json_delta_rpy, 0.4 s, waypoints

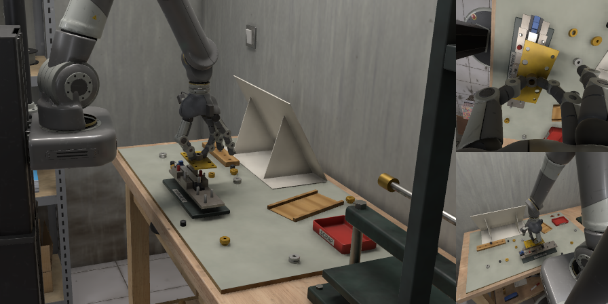R 412 136 145, 0 1 -100, 94 34 0, 18, tips 0 -22 175, 30 95 176, 0 19 177, -30 96 176. Base. Camera 55 -1498 707, 25 91 -32, 97 -25 3

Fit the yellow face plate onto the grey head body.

{"arm": {"position": {"x": -21.6, "y": 16.7, "z": -12.1}, "rotation": {"roll": -0.2, "pitch": 0.5, "yaw": -1.1}, "grip": 0.02, "thumb": {"thumb_x": 0.0, "thumb_y": 19.5, "thumb_z": -8.7}, "index": {"index_x": 0.0, "index_y": -0.3, "index_z": 0.1}, "middle": {"middle_x": 0.0, "middle_y": -31.4, "middle_z": -16.0}, "ring": {"ring_x": 0.0, "ring_y": -0.1, "ring_z": 0.1}}}
